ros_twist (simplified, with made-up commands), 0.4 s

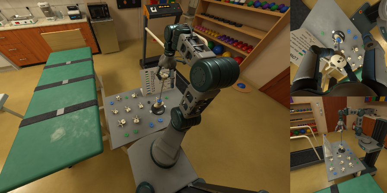R 440 -179 424, 0 0 -100, 0 100 0, 44, tips 0 -31 157, 97 0 156, 0 32 157, -97 0 156. Base. Head -22 52. Camera 10 135 855, 58 -23 -78, -37 -93 0

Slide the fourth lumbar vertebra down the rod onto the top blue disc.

twist: {linear: {x: -0.002, y: -0.001, z: -0.016}, angular: {x: 0.00, y: 0.00, z: 0.00}}
gripper: {position: 0.029}
thumb: {thumb_x: 0.000, thumb_y: 0.000, thumb_z: 0.000}
index: {index_x: 0.000, index_y: 0.000, index_z: 0.000}
middle: {middle_x: 0.000, middle_y: 0.000, middle_z: 0.000}
ring: {ring_x: 0.000, ring_y: 0.000, ring_z: 0.000}
cmd_vel: {linear: {x: 0.000, y: 0.000}, angular: {z: 0.000}}
head: {pan: 0.00, tilt: 0.00}
